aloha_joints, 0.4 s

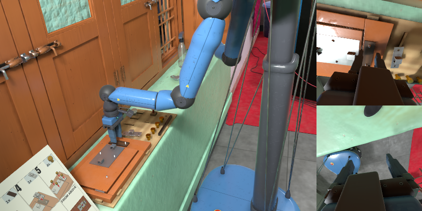R joints 42 9 103 0 -112 -41, 379 -481 133, 0 0 -100, 0 -100 0, 94. L joints 14 14 84 0 -97 -11, 510 326 65, 1 0 -100, 6 -100 0, 35. Torso joints 662. Base. Camera -230 1166 791, 45 -76 -47, -88 -47 -9
[0.249, 0.240, 1.465, -0.003, -1.699, -0.191, 0.37, 0.727, 0.151, 1.800, 0.001, -1.951, -0.724, 1.00, 0.662, 0.000, 0.000, 0.000]

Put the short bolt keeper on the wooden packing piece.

[0.150, 0.204, 1.541, 0.005, -1.746, -0.658, 0.37, 0.726, 0.151, 1.801, 0.001, -1.951, -0.723, 1.00, 0.662, 0.000, 0.000, 0.000]
